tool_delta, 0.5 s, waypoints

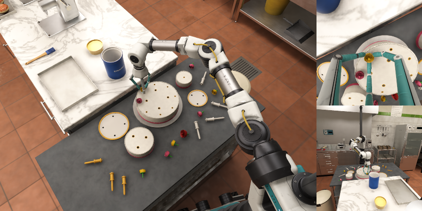R -126 1163 807, 0 100 0, 96 0 -29, 27, tips 0 -20 199, 17 9 199, -18 10 199. Base. Camera 1258, -3 86 51, 100 3 0

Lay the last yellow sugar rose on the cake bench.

R499501464500500500485t500505499i494496498m507495498 B500500500
